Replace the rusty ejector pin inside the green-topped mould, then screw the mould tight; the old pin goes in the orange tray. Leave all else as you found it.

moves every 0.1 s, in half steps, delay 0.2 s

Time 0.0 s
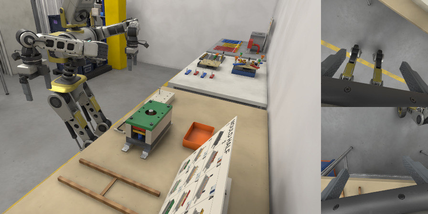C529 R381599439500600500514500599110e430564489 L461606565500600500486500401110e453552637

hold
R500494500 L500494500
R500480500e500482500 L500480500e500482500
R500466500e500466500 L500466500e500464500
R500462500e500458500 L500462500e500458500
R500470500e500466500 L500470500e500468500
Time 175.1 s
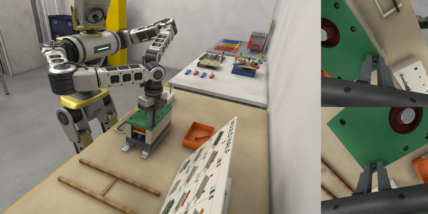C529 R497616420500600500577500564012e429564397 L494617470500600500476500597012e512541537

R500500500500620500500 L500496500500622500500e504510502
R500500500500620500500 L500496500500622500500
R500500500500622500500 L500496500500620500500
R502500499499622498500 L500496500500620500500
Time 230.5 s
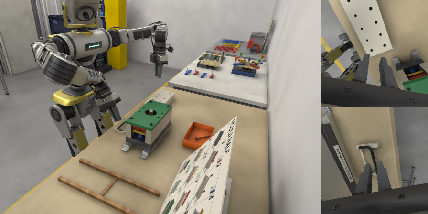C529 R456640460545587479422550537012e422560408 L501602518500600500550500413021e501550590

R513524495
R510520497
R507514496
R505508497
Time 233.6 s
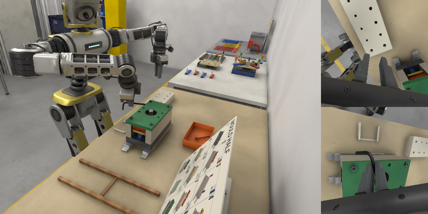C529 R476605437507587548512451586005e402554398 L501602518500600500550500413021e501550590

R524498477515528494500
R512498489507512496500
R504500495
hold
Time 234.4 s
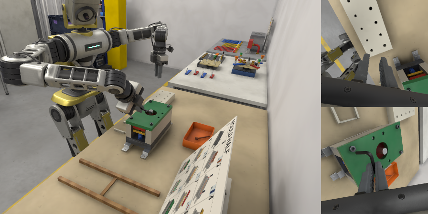C529 R485604428532574559536433565005e396559396 L501602518500600500550500413021e501551590

R499512505
R502512503
R501512502
R501510502
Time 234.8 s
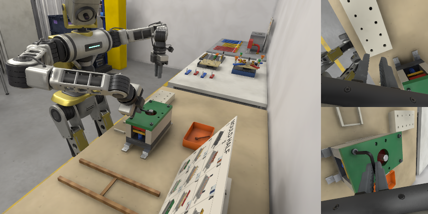C529 R484606430524573564526431568005e399561397 L501602518500600500550500413021e501551590

R501508502
R501506502502500499500
R501502502508500498500
R499500498518500492500
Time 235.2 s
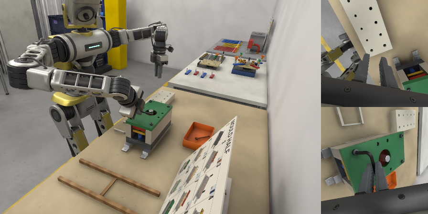C529 R485609430524573564526431568005e399562397 L501602518500600500549500413021e501551590

R499500498526500490500e487542498
R499500498526496490500e495574503
R500500500525492491500e507594512
R498502497525496491500e500588516
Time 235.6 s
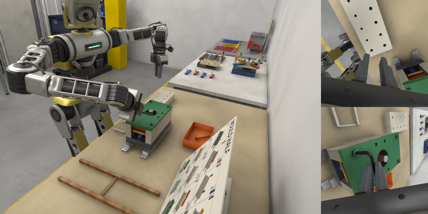C529 R484609430527563572522423559005e398567397 L501602518500600500549500413021e501551590

R497504490525512491500e478566510
R496506489518514492500e472546507
R498502497507498496500e507536512
R501502502497488502500e527526515
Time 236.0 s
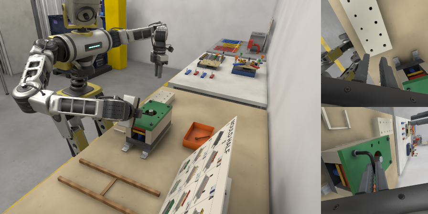C529 R484609429531547583517412544005e397584399 L501602518500600500550500413021e501551590

R501502502491500505500
R499502498492512502500
R499500498496510500500
hold
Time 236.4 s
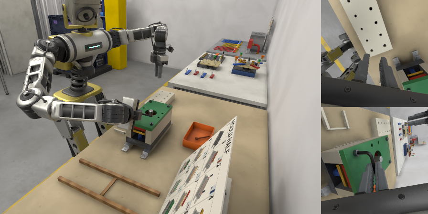C529 R484609429530547583517412544005e398589401 L501602518500600500550500413021e501551590

hold
hold
R500500500500500500515
R500500500500500500506
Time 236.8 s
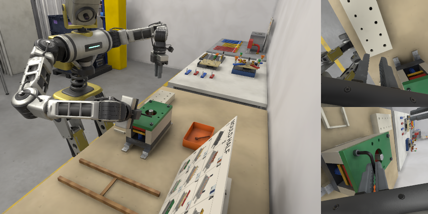C529 R484609428534548581519412544005e395589400 L501602518500600500550500413021e501551590

hold
hold
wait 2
R502502499495498503500
R506502499483496507500
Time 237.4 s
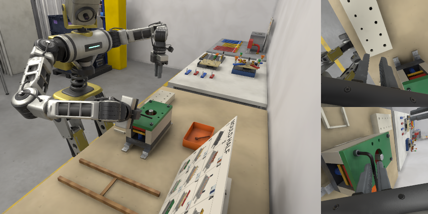C529 R484609428534548581519412544011e395589400 L501602518500600500550500413021e501551590

R511504498470494512500
R514506496459496517500
R518506495451498519500
R518506492449500520500
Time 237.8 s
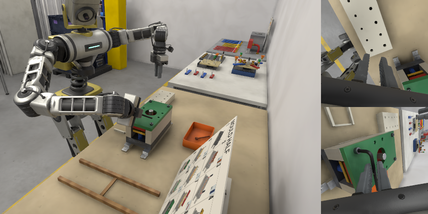C529 R485610428529559575522419555011e399586400 L501602518500600500550500413021e501551590

R518506492449500520500
R517508490449500520500
R516508488449500520500
R515508487451502519500
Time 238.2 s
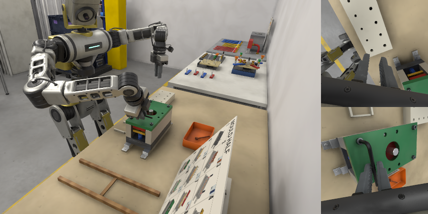C529 R489611427518586548531448580011e408577401 L501602518500600500550500413021e501551590

R516506488454500517500
R515504489459500517500
R509502488470504515500
R501502486489516518500
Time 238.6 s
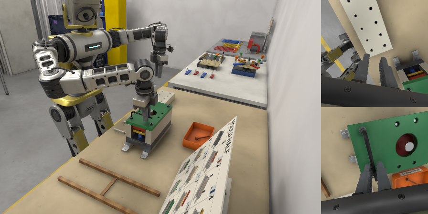C529 R492613424506599514535484592011e419570406 L501602518500600500550500413021e501551590

R492500482501528513489
R485494478499536498500
R480490473494542490500
R477494472495544491500
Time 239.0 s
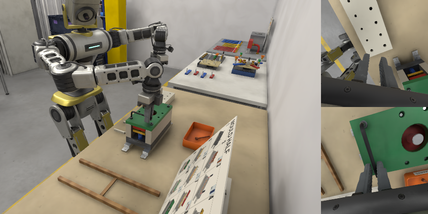C529 R493613421495600502546500589005e425568410 L501602518500600500550500413021e501551590

R475500473499544498500
R472500475498544501500
R467500475498544501500
R465500479501544502500
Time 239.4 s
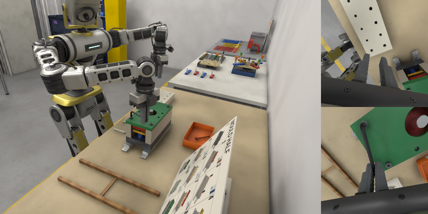C529 R489612416501600500571499571005e418568405 L501602518500600500550500413021e501551590

R461500481501544502500
R458500483499544503500
R455500486499544503500
R453500490500544504500
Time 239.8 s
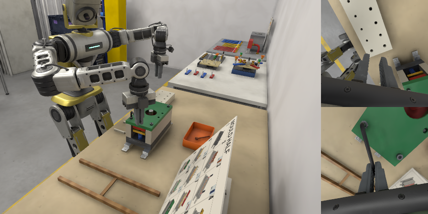C529 R484612413502600500589498545005e413568402 L502602518499600500550500413021e501551590

R450500494500542504500
R448500498500542504500
R450500501501540506500
R454500504501530506500
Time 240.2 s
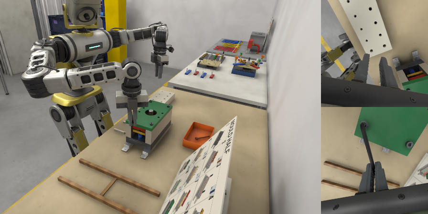C529 R478612411502600500599498515005e406569399 L502602518499600500550500413021e501551590

R461500504501520506500
R468500505
hold
hold
